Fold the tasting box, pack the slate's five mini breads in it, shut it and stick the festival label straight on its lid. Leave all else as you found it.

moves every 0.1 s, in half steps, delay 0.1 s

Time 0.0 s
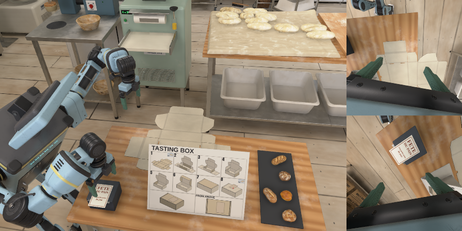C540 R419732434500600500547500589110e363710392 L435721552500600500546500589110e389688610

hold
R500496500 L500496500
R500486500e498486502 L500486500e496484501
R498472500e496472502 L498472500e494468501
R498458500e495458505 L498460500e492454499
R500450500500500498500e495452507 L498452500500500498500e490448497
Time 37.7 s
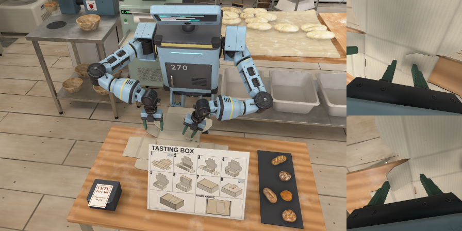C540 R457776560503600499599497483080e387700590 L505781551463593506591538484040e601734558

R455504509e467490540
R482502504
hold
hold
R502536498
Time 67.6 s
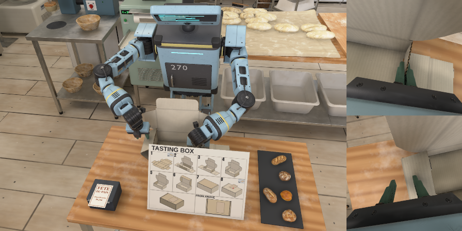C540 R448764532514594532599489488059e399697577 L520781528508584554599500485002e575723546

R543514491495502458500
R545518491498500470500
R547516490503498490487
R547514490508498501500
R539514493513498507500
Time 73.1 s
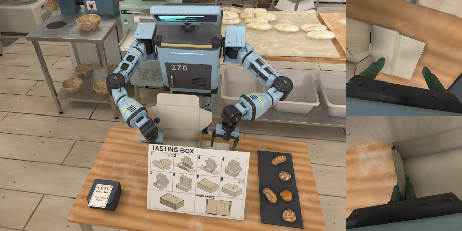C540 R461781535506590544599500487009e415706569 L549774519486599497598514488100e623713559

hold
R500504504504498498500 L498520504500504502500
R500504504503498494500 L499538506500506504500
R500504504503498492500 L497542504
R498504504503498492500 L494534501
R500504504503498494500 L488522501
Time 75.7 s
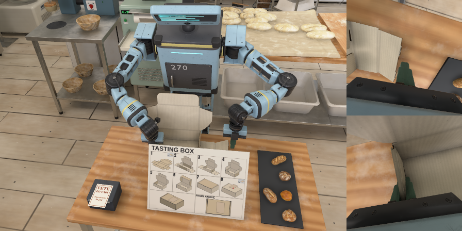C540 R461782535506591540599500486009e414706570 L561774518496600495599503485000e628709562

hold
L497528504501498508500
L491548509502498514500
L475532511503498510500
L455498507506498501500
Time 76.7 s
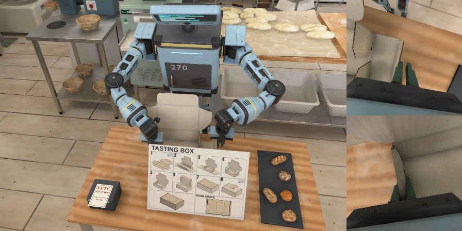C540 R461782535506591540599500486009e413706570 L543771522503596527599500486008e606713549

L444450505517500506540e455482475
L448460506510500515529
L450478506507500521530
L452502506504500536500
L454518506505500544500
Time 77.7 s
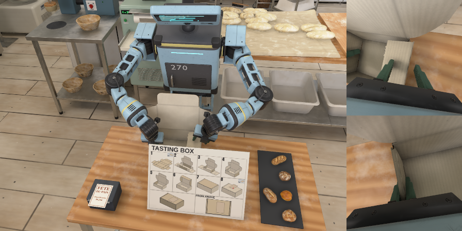C540 R461782535506591540599500486009e413706570 L517768525479588543595529487055e592718546

hold
hold
hold
L494516503504502485494
L489528507507504473489
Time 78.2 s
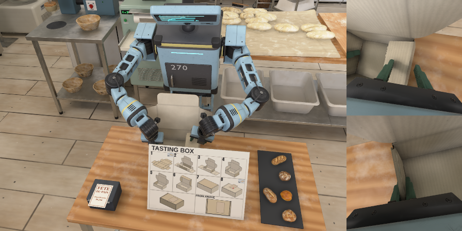C540 R461782535506591540599500486009e413706570 L516769525484588545596525487052e588718545

L491532511502504469500
L503532512499502472488
L510528513498500480500
L508524515499500488490
L514518514499500492500
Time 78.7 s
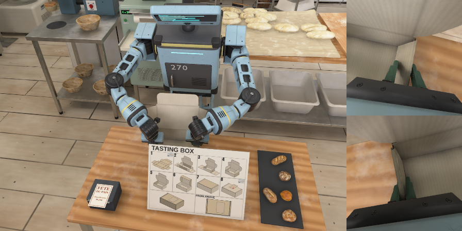C540 R461782535505592539599500487009e413706570 L517775528503589545599503486026e580718544

R503498506510500501507 L516516516499500492490
R498480514513504508500 L518514512498502484500
R493466523516506518500 L515512506499502478500e479490494
R492472517512504515500 L512510503500500482500
R495490507507502507491 L508510501499500490491
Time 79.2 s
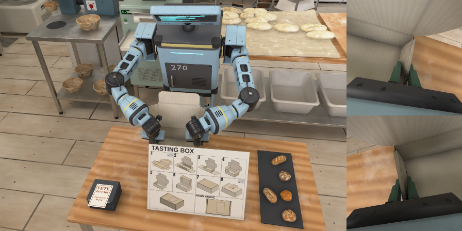C540 R461778538498589545599510486016e414703569 L520777530514589544599491486018e579716543

R496506502 L504516502500500496491
R496512500 L504520502500500496495
R496520500 L504528502
R496526500 L504536500500500496496
R496532500503498506496 L504540500499500494500
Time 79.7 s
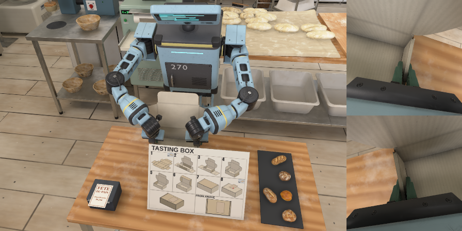C540 R461778539501589545598507484011e414704569 L519777530512589544599493486011e578717543

R496536500503498508515 L504544500499500492514
R496542500503496510503 L506548499501502490504
R498522496 L504528498
R500524500 L504524500
R500526502 L502526500
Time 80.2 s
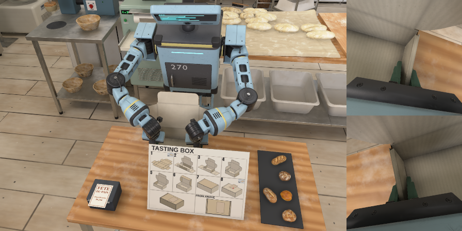C540 R461782538499590543598509484015e415706569 L519782530514590541599491486016e577719544

R500530502 L502528502505502495500
R500530502 L500530502
R502532504 L500530502
R502532504512498501506 L500530502511502495505
L500530504
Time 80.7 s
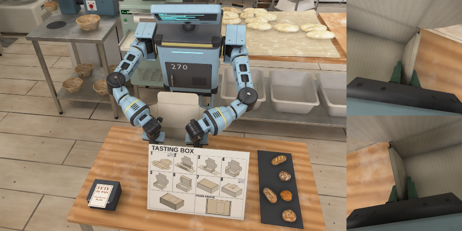C540 R461783538498592540598509484015e414706570 L519783529513591539599491487021e578719544

R502526504516498500525 L500524504513502494519
R500506500515496494500 L502504500516504500500
R498488496515496488500 L501484494517504508500
R495486495513496490500 L503484492
R498492498
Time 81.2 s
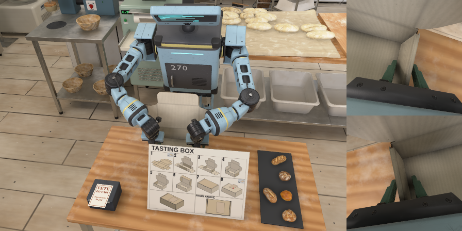C540 R460782537503591542599504485040e413706570 L519781528509590542599496486040e580719544

hold
R502500504506500499500
R500502500
hold
hold
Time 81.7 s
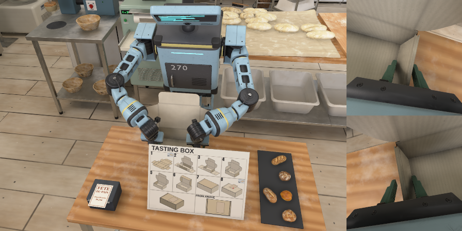C540 R460781537504589545599503485040e414706570 L519781528510589544599496485040e579719544

R502504502500502498482
R504502500500504496467
R504502500502504496500
R506502499502502496500e502496498 L502500502500500500491
L505496511500502496500
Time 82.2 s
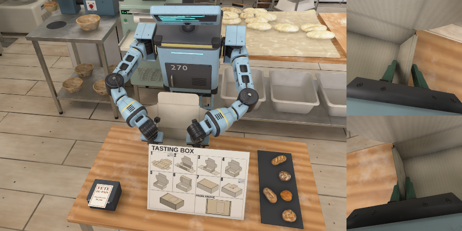C540 R461781537508589545599500483009e413706570 L519780528510589544599496485038e579719544

L510494519499504490480
R500502500500502500497 L508494519499504490500
L505496511501502494489
L505502505502502496500
L502510504
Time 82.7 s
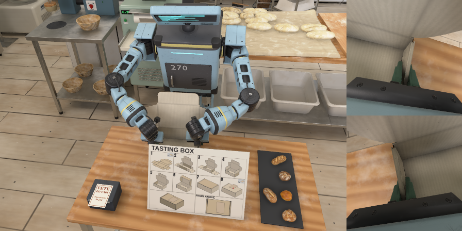C540 R462781537509589544599499483009e413706570 L521778531514589543598492483011e580718544

L504516503
L504520503
L502520504
L503522506501502490515
L503526506501502490503
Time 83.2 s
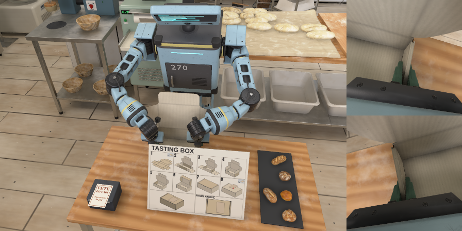C540 R462781537507589545599500483009e414706570 L521780531513589543598494484016e580719544

L502526504
L502522502
L500526502
L500528504
L500530504
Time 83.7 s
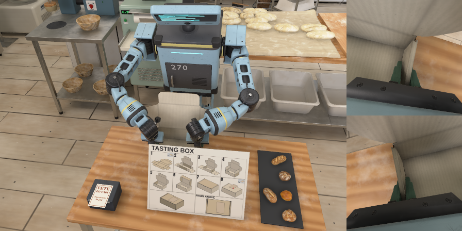C540 R462781537508589545598500483009e414706570 L521782531515590540598491484015e580719544

L501532506
hold
L501530508
hold
hold
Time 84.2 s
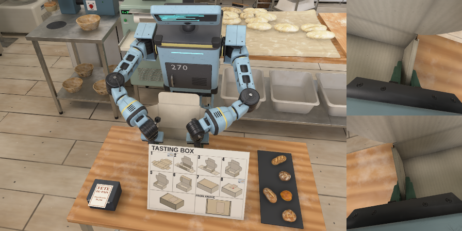C540 R462781537508589545598500483009e414706570 L521783531514591538598491484015e580720544

hold
hold
L501526510
hold
hold
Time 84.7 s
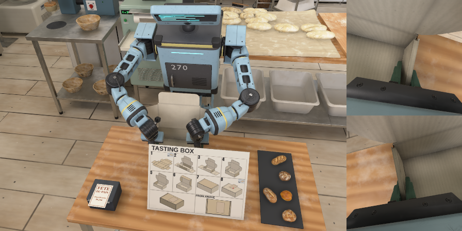C540 R462781537508589545598500483009e414706570 L521783530514592538598491484015e580720544

hold
L501532512517500494500
L502538514521500493500
L504542514523500493500
L504548516523500491500
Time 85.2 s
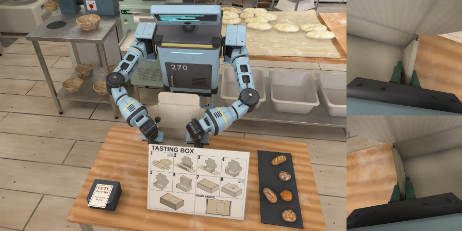C540 R462781537508589545598500483009e414706570 L521783531514591539598492484015e580720545

L504548516523500491500
R499504494 L499504494500500500500
hold
hold
hold
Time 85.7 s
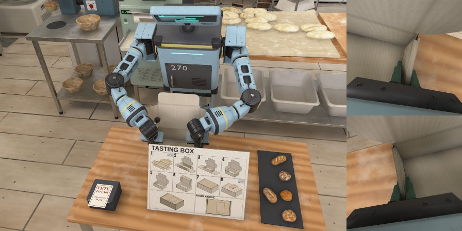C540 R462781536508589545598500483009e413706570 L520783529513593535598492484014e581720544

L498504504
R500504500 L498504502508500497495
L498504502510500499500
R500504500500500500509 L498502504513500505493
R500502500500500502500 L498500504515500504500
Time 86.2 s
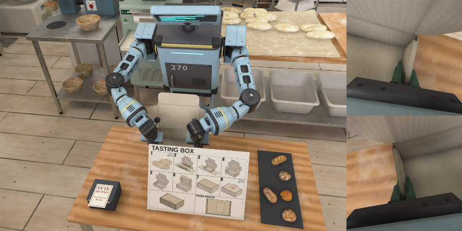C540 R461781536508589545598500482010e414706570 L520783530510592538599496484010e582720545

R498502500501500506500 L498500504514500502500
R497500510503500510500 L498502504512500501500
R499498524504500514493 L500504504510500499497
R499498528501500512500
R500498520501500508493 L500506504
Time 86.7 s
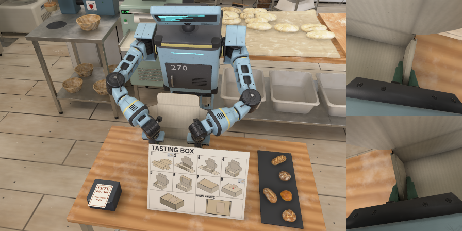C540 R462780540501589546598508482013e414704569 L520782530508590542598500482009e582720545

R499504512
R499514508503498506497
R497518508
R499520506503496508505
R499520506
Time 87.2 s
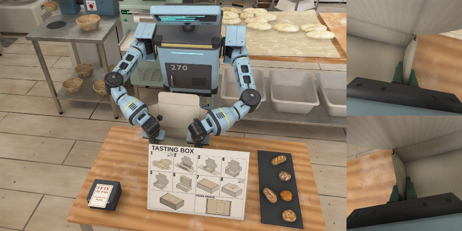C540 R462781541501589545598508481017e413705570 L520782530508591541598499481009e582720545

R499520506
R501524506
R501528508
R501534508508498501500
R501538510512498501503
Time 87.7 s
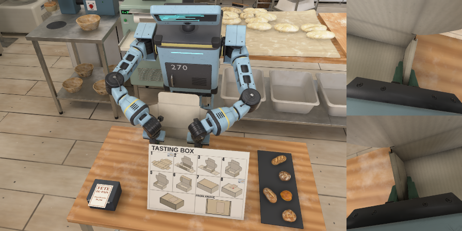C540 R461783540500591542598509481016e413705570 L520782530508591541598499481009e581720545

R502542514516498500500
R502546518522498499495
R502550520526496499500
R502550520
R499504494502500500500 L499504494502500500500
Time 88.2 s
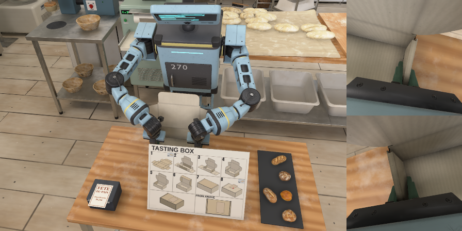C540 R462784540500592540598508480016e413705570 L520783530508591540598499482009e581720545

hold
R500500496512500501500
hold
R501504506510500499505
R501502506508498499513 L500500502504498498519
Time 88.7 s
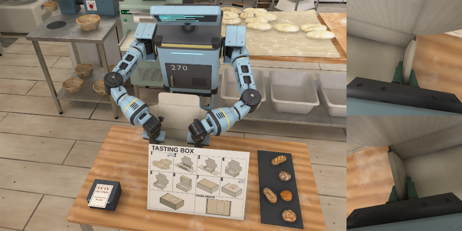C540 R462783539501592538597508479020e412705570 L520783529508591540598499481009e582720545

R503496506511496493500 L500496500503498496500
R504488503513494488515 L498490498503496494530
R502486500509496489500 L497488494502498498500
R502488496503498494500 L497488492502500502500
hold
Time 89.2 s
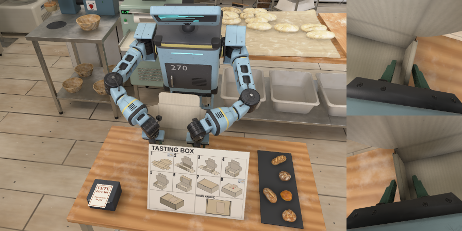C540 R462780539505590544598503483043e412705570 L519780528509591541599498483043e580719544

hold
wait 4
R500502502
L500500500
hold
hold
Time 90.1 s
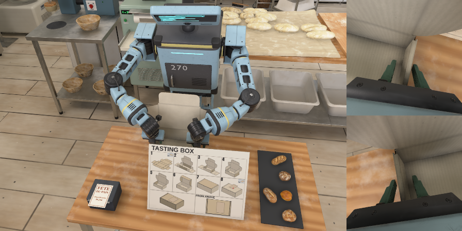C540 R462780539505590544598503483043e412705570 L519780528509591542599498483043e580719544

R500496496500500500509 L500496498500500500509
R497470478496500498500 L496472482498500502500
R495438460492500497500 L494440466495500505500
R493414455486500498500 L497414462487500506500
R490410465482500502500 L502410468482500504500
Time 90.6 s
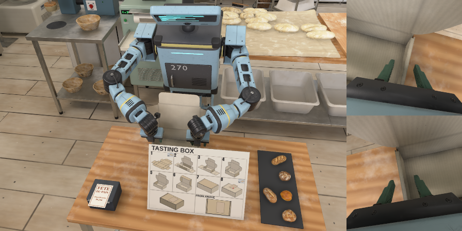C540 R461768532507592538598500483052e411699570 L518768522506593537599500483052e581713542

R494440481 L504442481486500502500
R497480494496500500500 L500482496
L500502500
hold
hold
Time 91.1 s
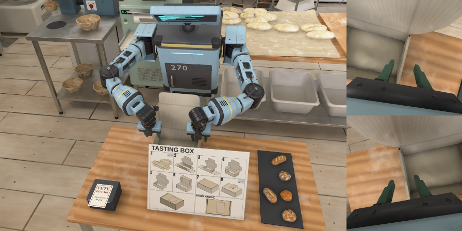C540 R460761530506594533598500483052e409694570 L519760520506595531599500483052e583710541

hold
L500502502
R500502504 L500502504 B501500499
R501502506 L501502506e506496501 B503501498
R501502508 L501500510500498502500e508496501 B505502498
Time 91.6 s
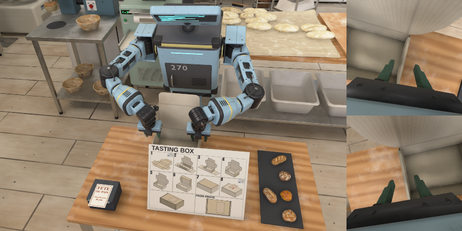C540 R460761530506594533598500482052e408694570 L519760520506595531598500483052e583709540

R503502510500498500500 L504500514 B507503497
R504502514 L504502518502498500500 B508503496
R504500518500498500500 L503502520 B509503496
R503500520500498500500 L503500522500498500500 B511504496
R503500520 L505500524500498500500 B512504495
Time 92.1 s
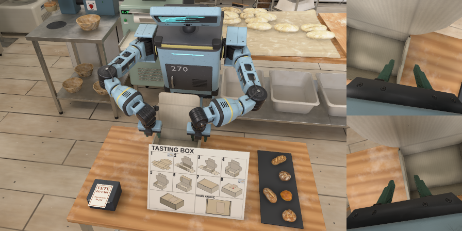C540 R460761530506594532599500483052e406694568 L519760520505595531599500483052e586710536

R505500522500498500500 L507500525500498500500 B513505494
R505500523 L506500529500498500500 B513505494
R504500526502498500500 L505500532500496500500 B514505493
R504500528502496500500 L505502532 B515505493
R504502528e491492505 L505500532 B516506493
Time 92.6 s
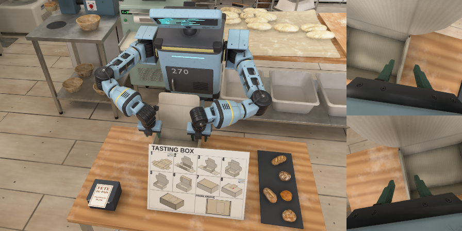C540 R460761530506594533598500483052e403694565 L519760520505595531599500483052e589712527

R506502525500498500500 L505500532502498500500 B516506493
R504500526500498500500 L506500534502496500500 B515506493
R505498528500496500500 L506500534500496500500 B515506494
R505500528 L506500532 B515505494
R505500526500498500500 L505500530500498500500 B514505494
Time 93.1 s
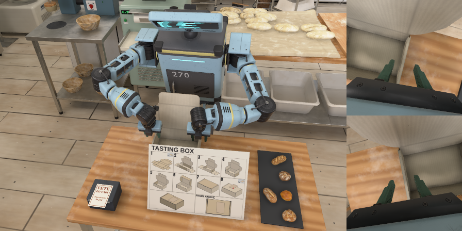C540 R460761530506594533598500483052e400693561 L519760520505595531599500483052e592714518

R502502524500498500500 L505500528e511498502 B513505494
R504500522500498500500 L505500527500498500500 B513505494
R504500522500498500500 L505500526 B512504494
R504500518 L504502522502498500500 B510504495
R501500516502498500500 L502500520 B509503496
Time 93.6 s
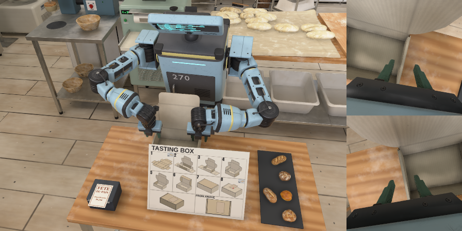C540 R460761530506594532598500482052e397693558 L519761520506595531598500483052e593714510

R503498514 L502500518500498500500 B508503497
R502500512500498500500 L503500514 B506502497
R502500508 L502500510 B504502498
R499500506 B503501499
L501500504
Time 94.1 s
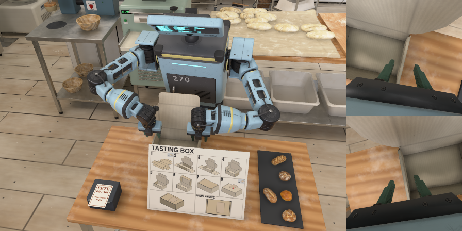C540 R460761530506594533598500483052e396693557 L519760520506595531599500483052e593715506

L500500502
hold
hold
hold
R476498511492500502503 L524500489498496498500
